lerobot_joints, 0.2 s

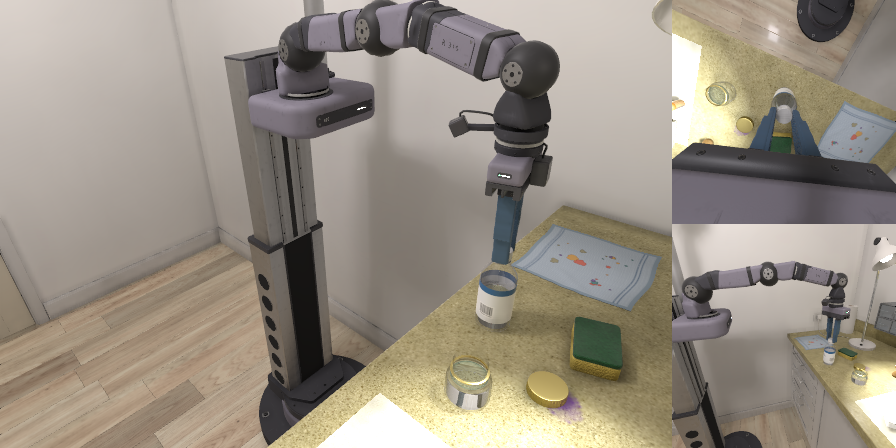R joints 10 72 30 0 77 155, 648 -107 151, 1 0 -100, -24 97 0, 29. Torso joints 992. Camera 913 -699 553, -65 58 -49, 69 72 -5
{"j1.pos": 10.4, "j2.pos": 72.2, "j3.pos": 30.2, "j4.pos": 0.2, "j5.pos": 76.9, "j6.pos": 155.4, "grip.pos": 22, "t1.pos": 991.8}

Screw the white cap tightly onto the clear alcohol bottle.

{"j1.pos": 10.4, "j2.pos": 73.5, "j3.pos": 28.7, "j4.pos": 0.2, "j5.pos": 78.1, "j6.pos": 155.6, "grip.pos": 14, "t1.pos": 991.4}
